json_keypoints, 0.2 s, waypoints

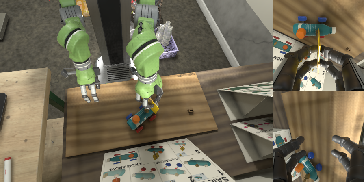R 528 -130 162, 34 0 -94, -94 4 -34, 60, tips 18 -38 147, 18 38 146, -18 38 146, -18 -38 147. L 628 102 226, 22 14 -97, -51 86 1, 0, tips 18 6 145, 18 -6 144, -18 -6 144, -18 6 145. Base. Camera 798 -10 740, -39 12 -91, 18 98 5
{"right": {"points": [487.2, -130.4, 274.9, 565.6, -131.7, 175.7, 490.5, -128.7, 148.5], "thumb": [18.0, -38.1, 146.8], "index": [18.4, 37.8, 146.5], "middle": [-18.4, 38.3, 146.3], "ring": [-18.4, -38.0, 146.8]}, "left": {"points": [602.3, 84.3, 341.8, 623.1, 110.1, 226.1, 633.3, 92.9, 225.8], "thumb": [18.1, 5.8, 144.6], "index": [18.4, -5.6, 144.3], "middle": [-18.4, -5.7, 144.3], "ring": [-18.4, 5.7, 144.6]}, "base": [0.0, 0.0, 0.000]}

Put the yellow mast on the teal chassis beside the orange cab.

{"right": {"points": [487.3, -130.4, 274.9, 565.8, -131.7, 175.7, 490.5, -128.7, 148.4], "thumb": [18.0, -38.1, 146.4], "index": [18.4, 37.5, 146.5], "middle": [-18.4, 38.0, 146.7], "ring": [-18.4, -37.7, 147.1]}, "left": {"points": [603.6, 82.5, 335.1, 623.7, 109.8, 219.6, 634.2, 92.7, 219.1], "thumb": [18.2, -16.2, 130.8], "index": [18.4, 25.4, 124.2], "middle": [-18.4, 26.4, 123.0], "ring": [-18.4, -26.7, 123.1]}, "base": [0.1, 0.0, 0.000]}
